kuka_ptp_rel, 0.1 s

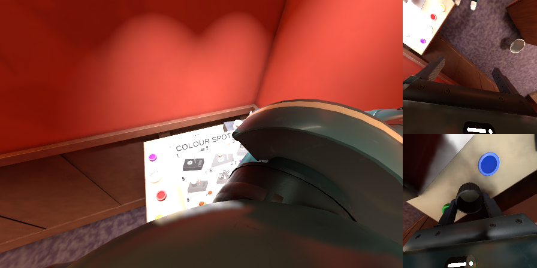R joints 83 131 -123 98 -92 52 -65, 39 -624 46, -2 -1 -100, 53 -85 0, 59. L joints 128 34 -94 86 -59 109 -124, 435 165 490, 0 0 -100, 0 100 0, 110. Torso joints 503. Base. Head -50 44. Camera 82 -63 585, 46 -55 -70, -77 -64 0

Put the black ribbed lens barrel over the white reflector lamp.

R: PTP_REL {A1 -1.05, A2 -0.12, A3 3.48, A4 0.85, A5 0.81, A6 2.74, A7 -1.96}
R: GRIP(49.3)
L: PTP_REL {A1 0.01, A2 -0.18, A3 0.00, A4 -0.22, A5 0.01, A6 0.07, A7 -0.04}
